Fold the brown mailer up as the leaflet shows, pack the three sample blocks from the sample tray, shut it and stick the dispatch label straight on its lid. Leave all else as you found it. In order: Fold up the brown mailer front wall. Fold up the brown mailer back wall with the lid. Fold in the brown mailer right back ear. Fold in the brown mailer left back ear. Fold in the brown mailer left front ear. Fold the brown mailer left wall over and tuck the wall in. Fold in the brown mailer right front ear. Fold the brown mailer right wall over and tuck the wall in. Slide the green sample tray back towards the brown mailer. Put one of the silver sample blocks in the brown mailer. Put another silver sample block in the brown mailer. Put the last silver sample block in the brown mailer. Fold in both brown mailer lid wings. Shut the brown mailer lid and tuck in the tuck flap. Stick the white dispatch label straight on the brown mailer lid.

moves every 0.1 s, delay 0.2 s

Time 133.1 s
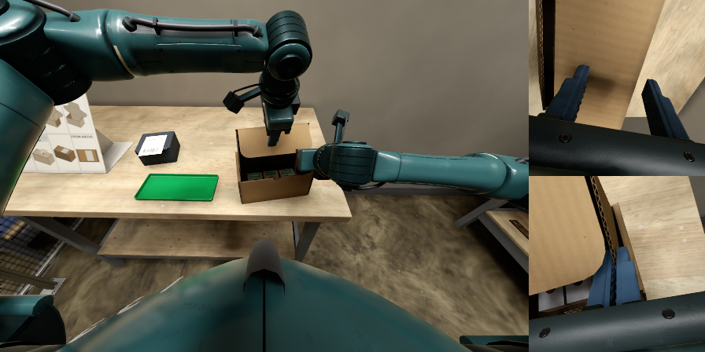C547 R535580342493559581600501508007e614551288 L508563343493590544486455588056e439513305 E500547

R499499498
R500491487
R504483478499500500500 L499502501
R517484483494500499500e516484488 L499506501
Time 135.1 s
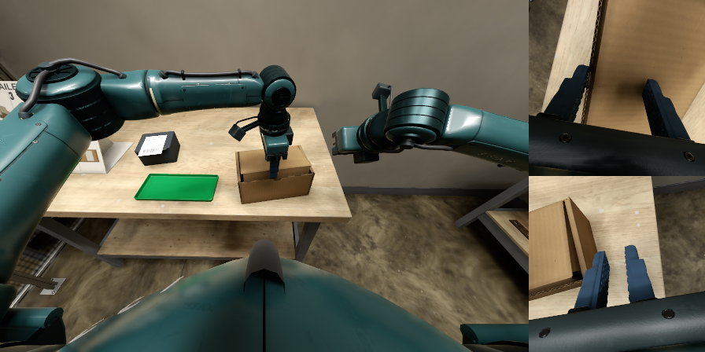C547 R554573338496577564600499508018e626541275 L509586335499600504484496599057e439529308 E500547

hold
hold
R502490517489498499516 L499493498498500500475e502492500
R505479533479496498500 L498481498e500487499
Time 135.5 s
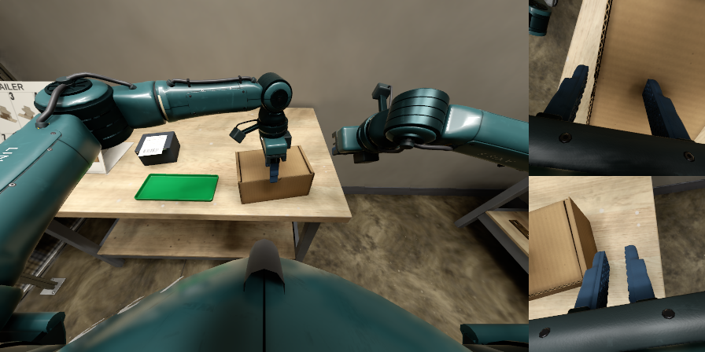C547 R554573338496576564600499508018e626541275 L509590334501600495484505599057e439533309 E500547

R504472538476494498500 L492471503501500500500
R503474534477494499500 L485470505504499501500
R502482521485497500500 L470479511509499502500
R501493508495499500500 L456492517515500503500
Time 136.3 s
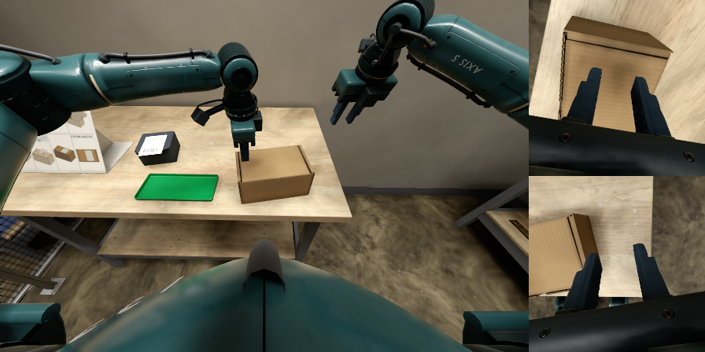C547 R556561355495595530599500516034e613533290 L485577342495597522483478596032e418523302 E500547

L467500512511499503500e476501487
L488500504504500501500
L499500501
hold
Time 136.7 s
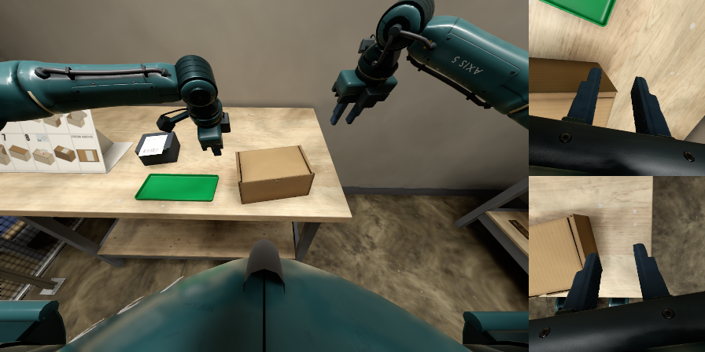C547 R556562355495595531599500516034e613533290 L471577348491592538484461590032e407523296 E500547

R500500500
B492500497
B477500492
B461500488
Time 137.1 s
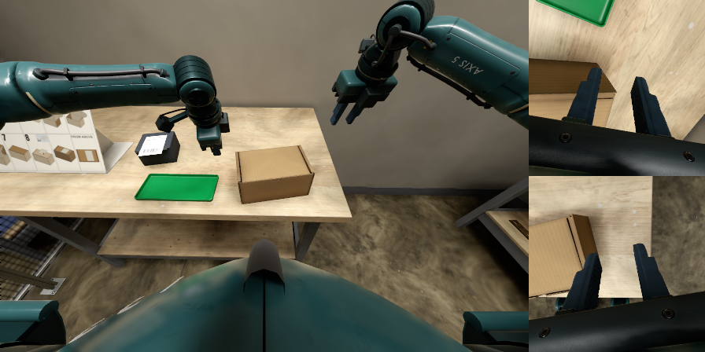C547 R557562354495595530599500516034e613533289 L471578347491592538484461591032e407523295 E500547

B452500485
B452500485
B460500487
B474500492
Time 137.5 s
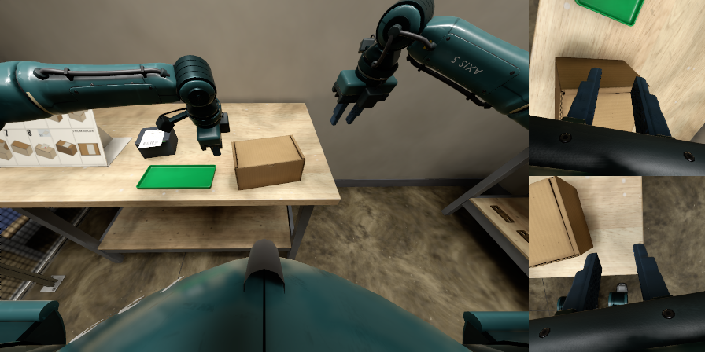C547 R557562355495595531599500516034e612533294 L471577348491592538484461591032e406523299 E500547

hold
hold
hold
hold
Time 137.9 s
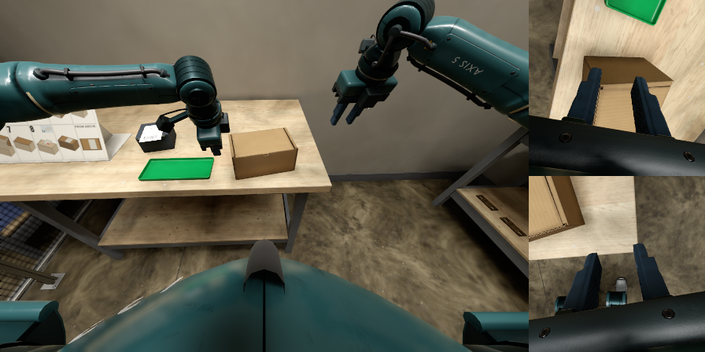C547 R557562355495595531599500516034e613533290 L471577348491592538484461590032e407523296 E500547

hold
hold
hold
hold
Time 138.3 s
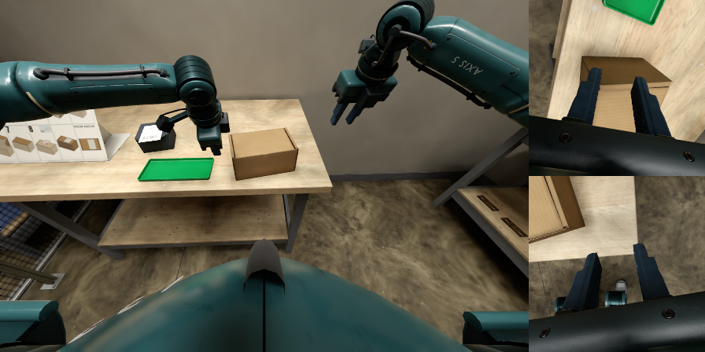C547 R557562355495595531599500516034e613533290 L471577348491592538484461591032e407523296 E500547

L479499508507500501500
L458499516515499503500
L449499518518499503500
L450499517517500503500
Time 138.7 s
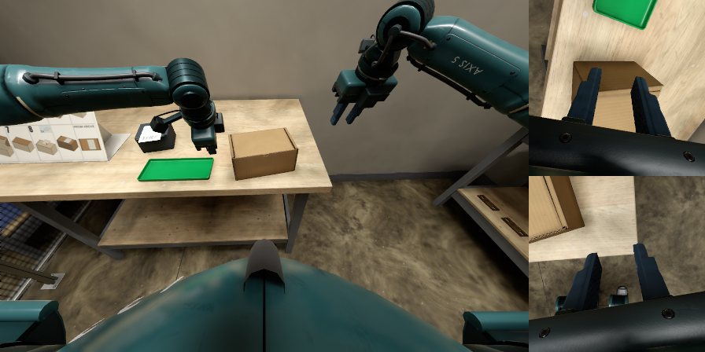C547 R557562355495595531599500516034e613533290 L462577351489587548484451586032e400525292 E500547

L450499518517500504500e470508471
L450498518518499504500
L451497517518499504500
L451498517517499503500
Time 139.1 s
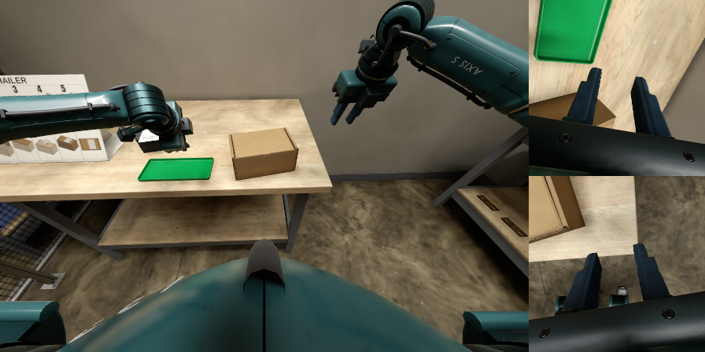C547 R557562355495595531599500516034e613533290 L440576359484571569486429569032e387529279 E500547

L450498517517499503500
L450498517518499504500
L451498517518500504500
L451497517517500504500
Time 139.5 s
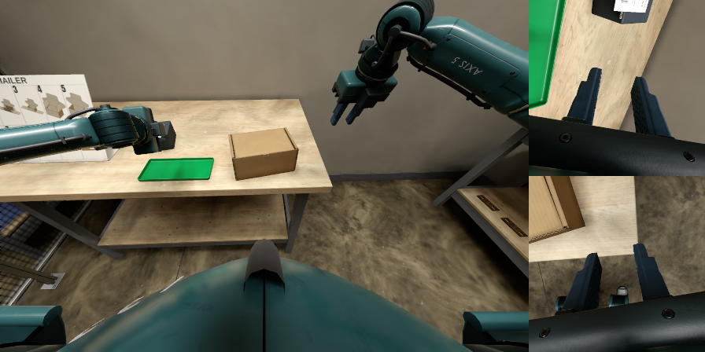C547 R557562355495595531599500516034e613533290 L418575367480550585490413548032e378535266 E500547

L451497516517499503500e493508483
L454497515517499503500e496506488
L472498509511500502500
hold
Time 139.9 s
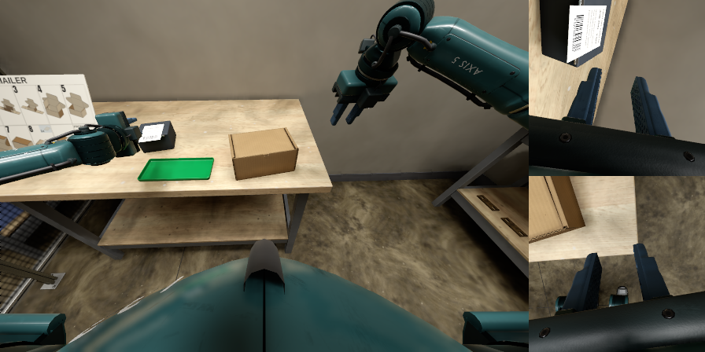C547 R557562355495595531599500516034e613533290 L397574374477525594494403525032e375539259 E500547

L499499500
L500499500
L500502501
L503516504500499500500
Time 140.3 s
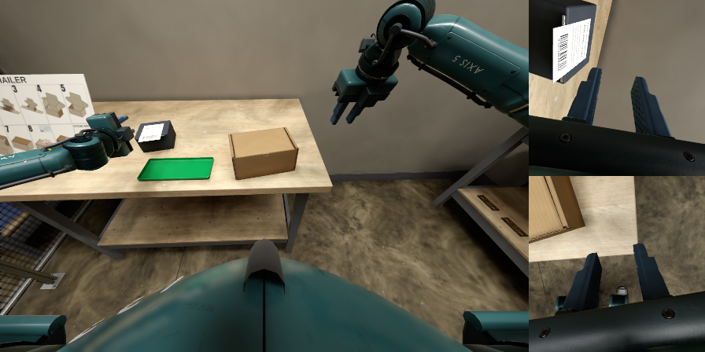C547 R557561355495595531599500516034e613533290 L394574374477522595495402521032e374539258 E500547

L504531507
L506538509
L505537509
L504533509500499500500
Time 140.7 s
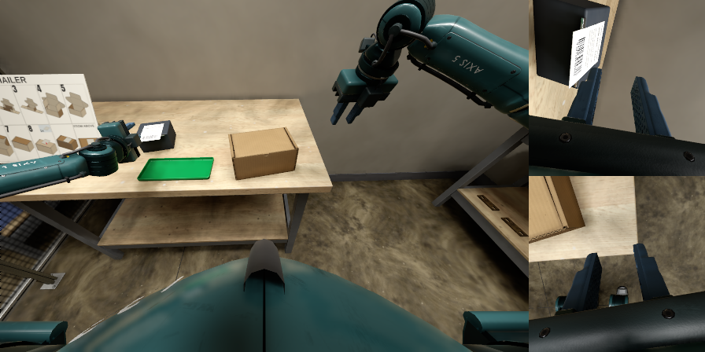C547 R557561355495595531599500516034e613533290 L396582376476522595495402521032e376542262 E500547

L503527510
L500516512
L497506514
L496501515
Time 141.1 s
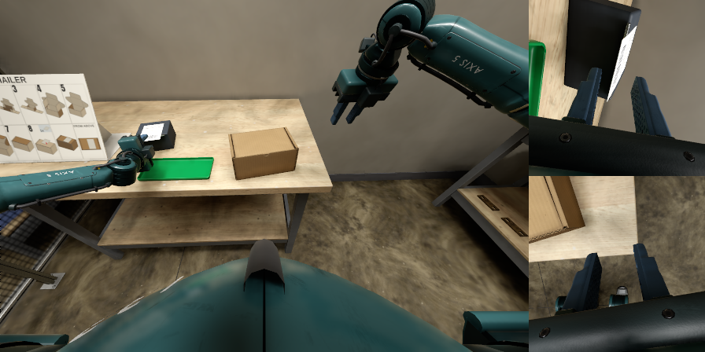C547 R557561355495595531599500516034e613533290 L397596382476522595494402521032e381549271 E500547

L497500514
L498500509e504497506
L499500503
hold
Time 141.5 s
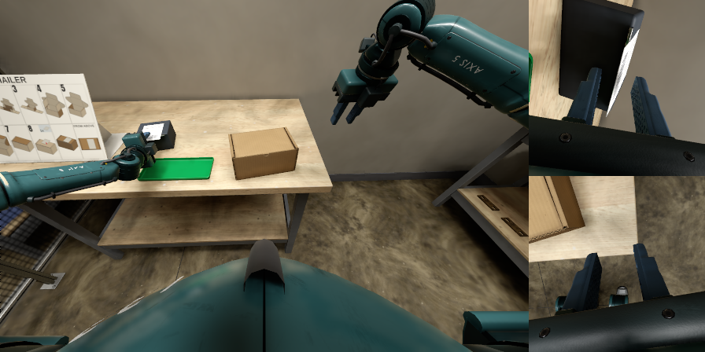C547 R557561355495595531599500516034e613533290 L396596387476522594494402521032e383549274 E500547

hold
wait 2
L500500500500500500468
hold
hold
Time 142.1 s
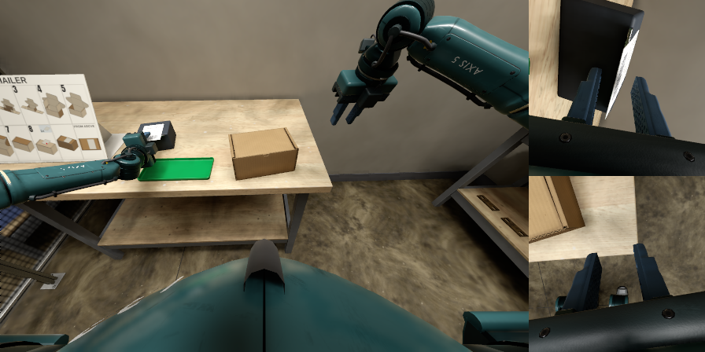C547 R557562355495595531599500516034e613533290 L396597387476522594494402521032e384549274 E500547

hold
hold
hold
hold
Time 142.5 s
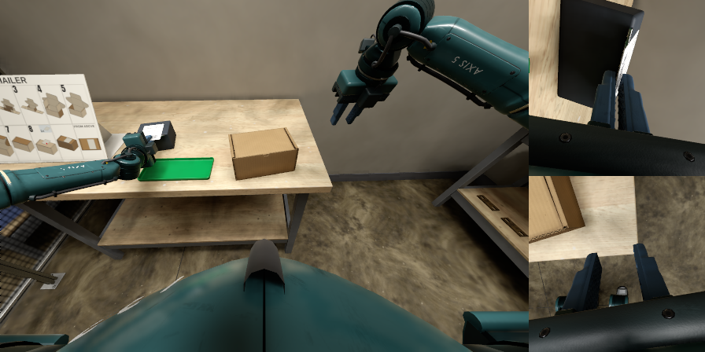C547 R557562355495595531599500516034e613533290 L395596388476521595495402521002e383549275 E500547

hold
L500501498
L501492497
L502480493
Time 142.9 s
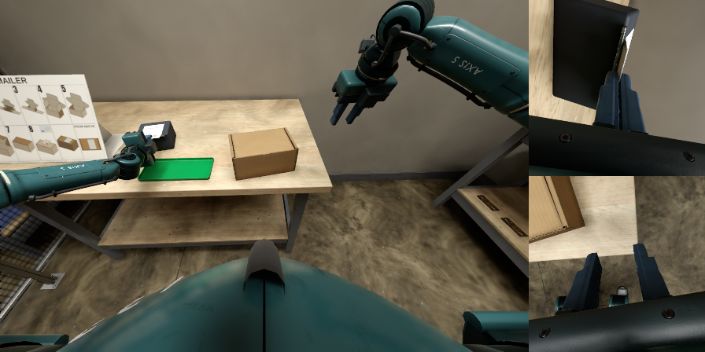C547 R557562355495595531599500516034e613533290 L395595388476521595495402520000e383549274 E500547

L504469488
L510468488499501499500
L522472489499502498500
L535476491499503496500
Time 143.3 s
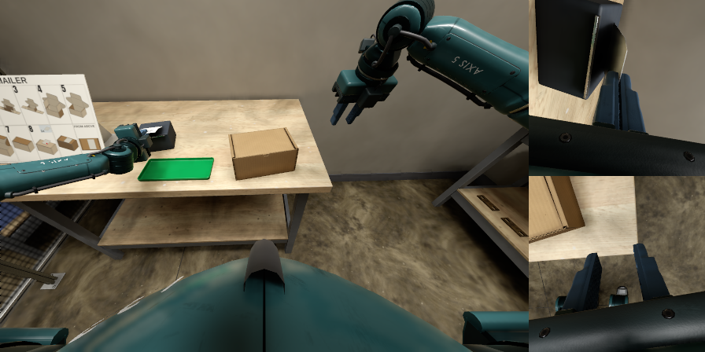C547 R557562355495595531599500516034e613533290 L397586384476522594494402521000e381545271 E500547

L546481493498504495500e503489507
L552484494498504494500e507491513
L554485494498504494500e509493516
L554486494498503495500e512495520
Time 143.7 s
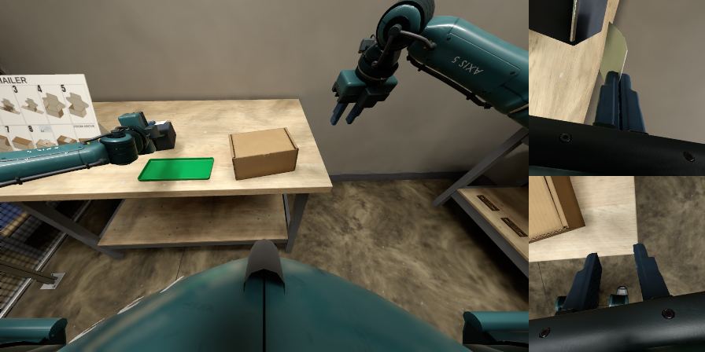C547 R557562355495595531599500516034e613533290 L416575380483526595488404525000e381540271 E500547

L553487493499502497500e516495522
L552489491499500498500e520495526
L552490490498498499500e524494529
L552490490498498499500e528495530
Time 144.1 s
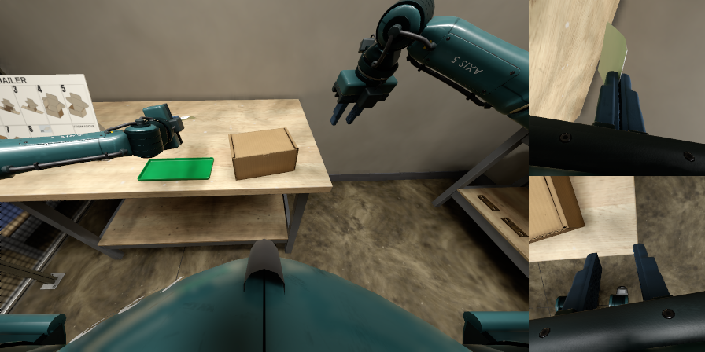C547 R557562355495595531599500516034e613533290 L440570376487529595484405527000e387537281 E500547

L552490490499498499500e534495531
L552491490499497500500e538494531
L552491490499498500500
R491499507 L552494490499498501500
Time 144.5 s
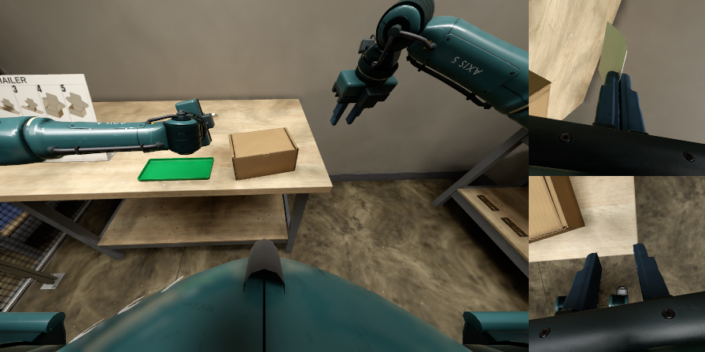C547 R557561355495595531599500516034e613533290 L462565372484532593482406529000e402534294 E500547

R475500521500498500500 L551500488500499503500
R463499531500497500500 L550505487502500504500e550503521
R460499533500498500500 L548509486504500506500e550506517
R461499532500498500500 L549511484505500507500e554509514
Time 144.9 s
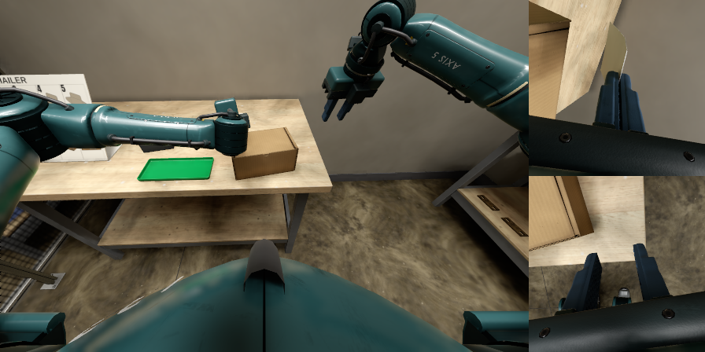C547 R547562362494595530598500518034e603532297 L485566366482531593485405529000e422536305 E500547

R461499533500497500500 L550514484505501507500e555510510
R469498526 L539510488504501506500
R484500511501499500500 L518505494
L504500498
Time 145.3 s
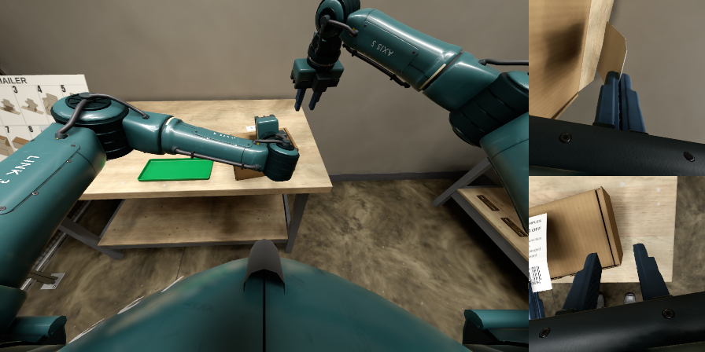C547 R532561375494595529598500521034e584529305 L505570360479523595495403522000e444539309 E500547

hold
hold
hold
hold
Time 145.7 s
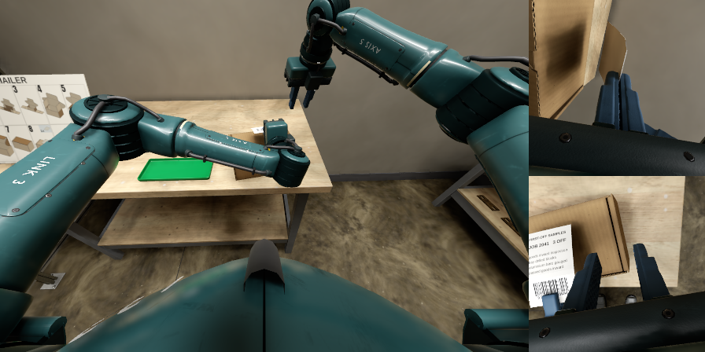C547 R531561376494595530598500521034e583529306 L506570360479522595495403522000e445539309 E500547

L499500501
hold
hold
hold
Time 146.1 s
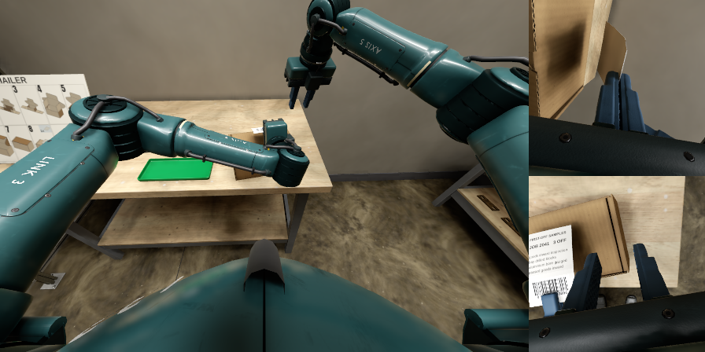C547 R531561376494595530598500521034e583529306 L505570360479522595495403522000e444539309 E500547

R483511506 L499515505
R466522511 L498529508
R458528513 L497530507500499500500
R459526513 L499522502
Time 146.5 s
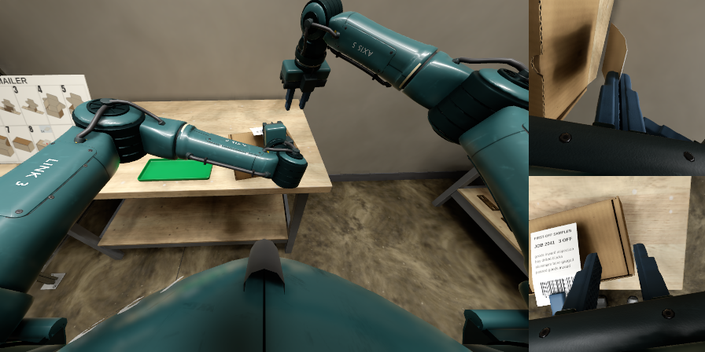C547 R524565378494595530598500522034e576531307 L505577362479522595495403522000e445543309 E500547

R461526511 L501518499
R464528510 L500516500
R473531505 L500510500
R484532500 L500503500
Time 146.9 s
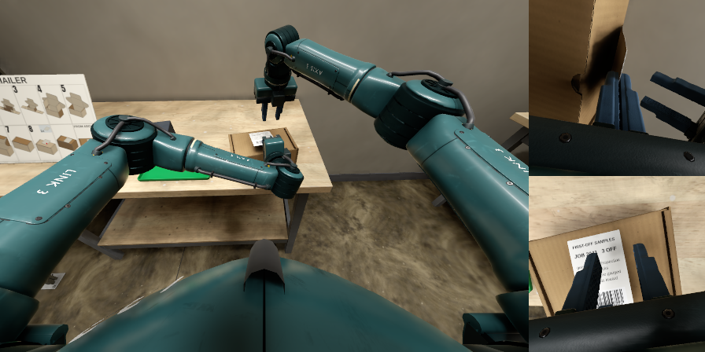C547 R507577383494595530598500522034e558535309 L505585362478522595495402522000e446548309 E500547

R492526499
R496519499
R498514499 L499500500
R500510499
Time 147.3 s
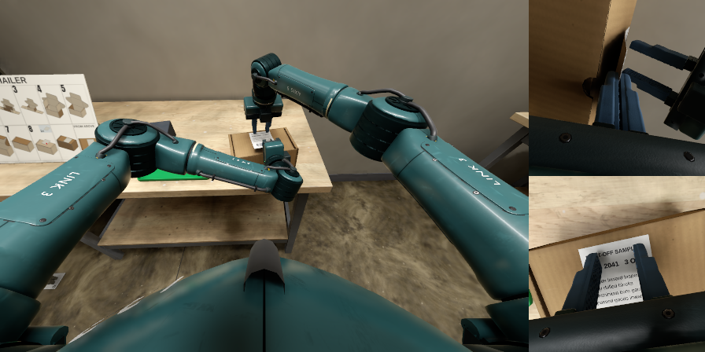C547 R502588383494595530598500522034e554540309 L505586362478522595495402522000e446549308 E500547

R500509500
R500509500
hold
hold
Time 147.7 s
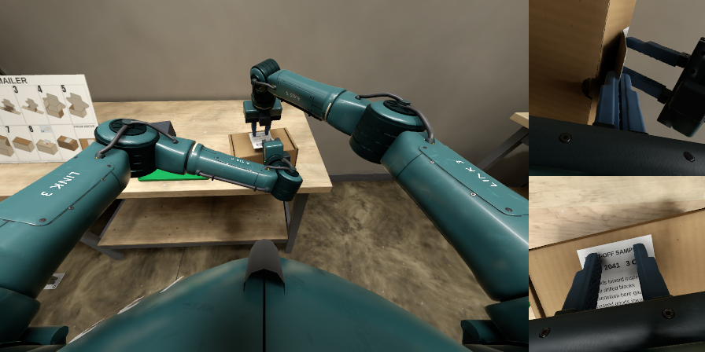C547 R502589383494595531598499522034e554541309 L505586363479522595495402522000e446549309 E500547

L500498500500500500513
L500495498e501492501
L502495490e502493501
L504497480
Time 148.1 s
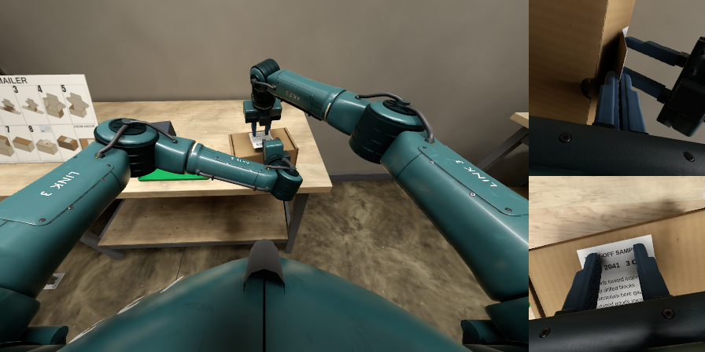C547 R502589383494595531598499522034e554541309 L505585363479522595495402521010e446547309 E500547

L502498477
R500507500 L496497481
R501499498 L478493487
R501491495 L460489493
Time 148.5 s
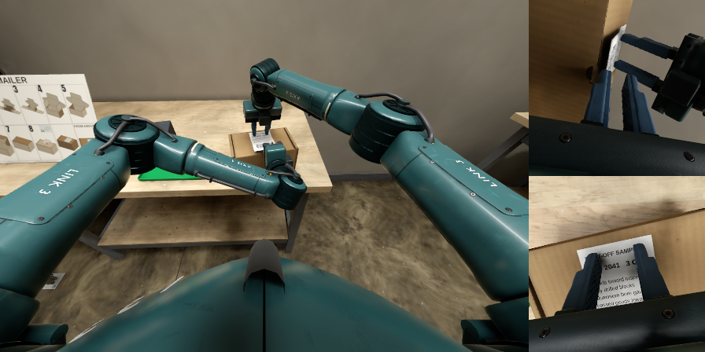C547 R502589383494595531598499522034e554541309 L505584355479522595495402522013e447547309 E500547

R504490482 L451487494e453483495
R507497470 L450486494
R507509478 L452486498
R502515492 L452487504
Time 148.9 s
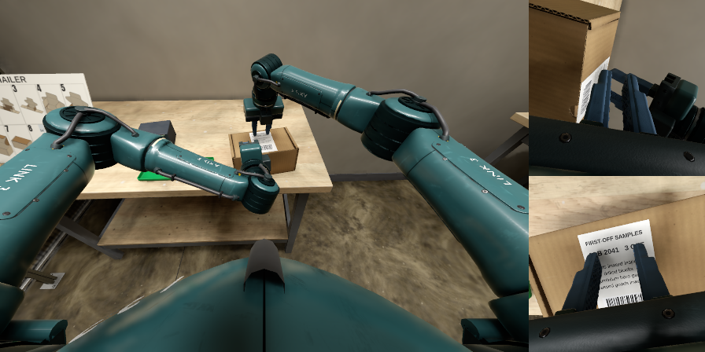C547 R503586378494595531598499522034e559540309 L489579351479522595495402521013e433543308 E500547

R499511498 L451487508
R500504499 L456487510e458485477
R500496498 L473492507e476488485
R501489494 L491497503
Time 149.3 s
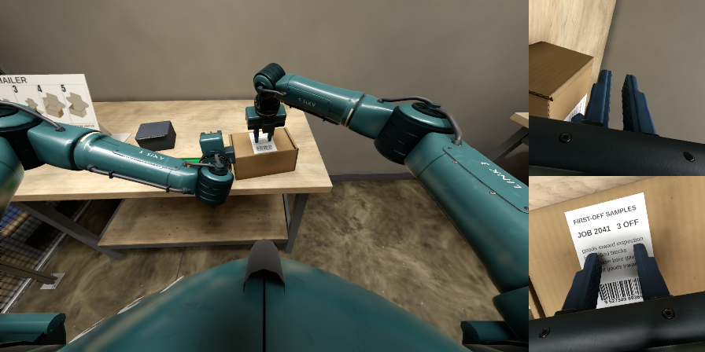C547 R504589374494595531598499522034e566542309 L465572353479522595495402521013e407535298 E500547

R505490482
R508499471
R506509478
R502514492
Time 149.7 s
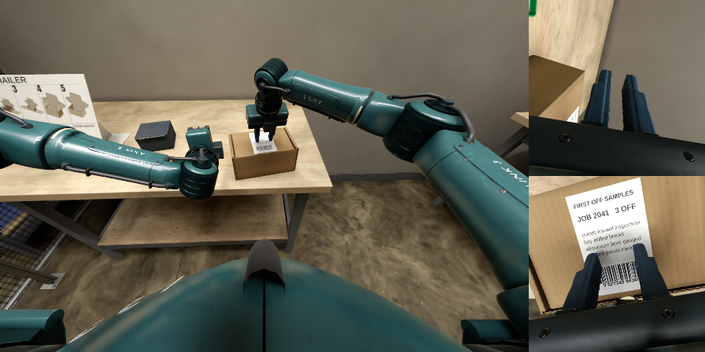C547 R506587366493595531598500522034e572541308 L463571354479522595495402521013e405534296 E500547

R499511499
hold
hold
R500492500499500500526 L500501500499500500540
R502480501 L500501500499500500540
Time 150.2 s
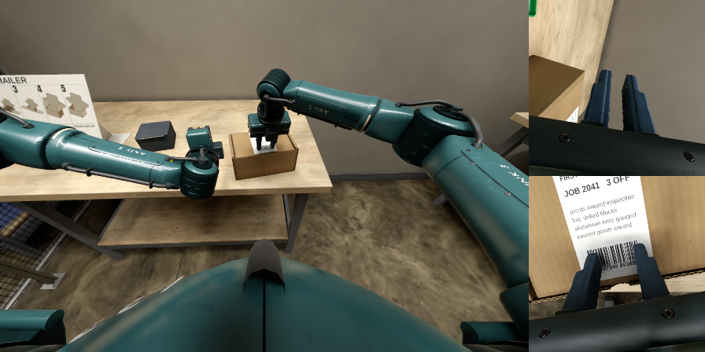C547 R506590365493595531598500522034e574543308 L463571354479522595495402521013e405534296 E500547

R515473506 L500499500500500500540
R530476511 L500499500501500500537
R540478514
R542478514
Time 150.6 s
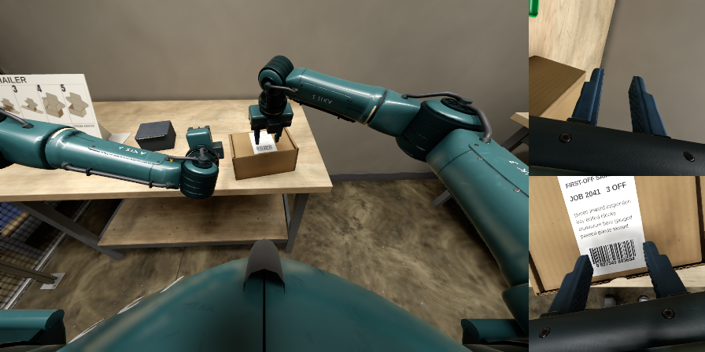C547 R509583365493595530598500522057e575539308 L463572353479522595495403522032e405534296 E500547

R542479514
R541479515500499500500
R542479515
R538481513
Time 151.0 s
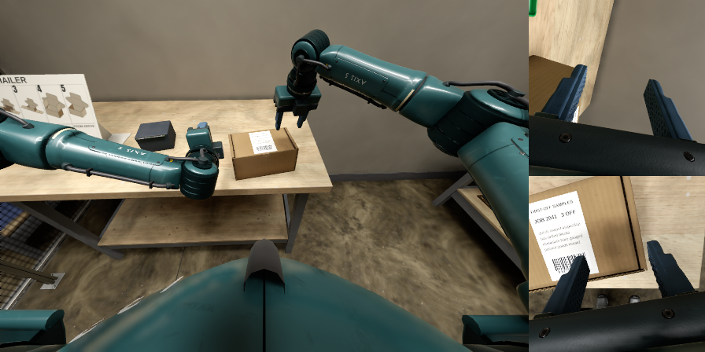C547 R526574371493595530598500522060e585535305 L463571353479522595495402521060e405534296 E500547

R524487509
R508496503
hold
R500500500
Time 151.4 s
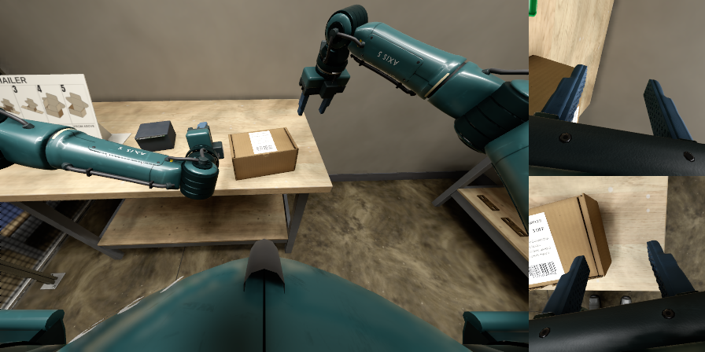C547 R542566376493595530597500522060e591532303 L463571353479522595495402521060e405534296 E500547

hold
hold
hold
hold
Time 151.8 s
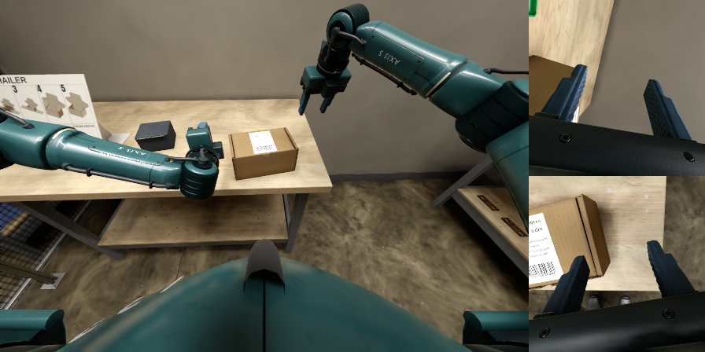C547 R542566376493595530598500522060e591532303 L463571353479522595495402521060e405534296 E500547

hold
hold
hold
hold
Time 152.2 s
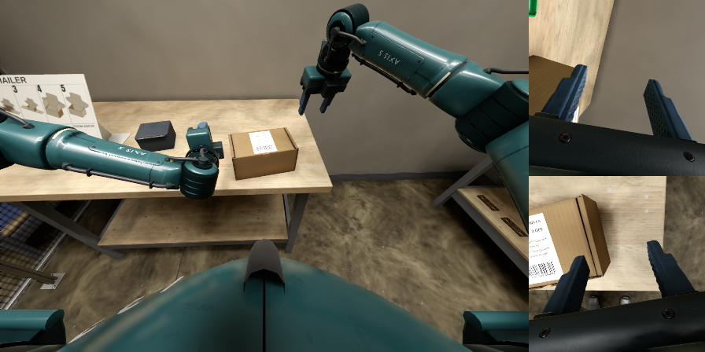C547 R542566376493595530598500522060e591532303 L463571353479522595495402521060e405534296 E500547

done
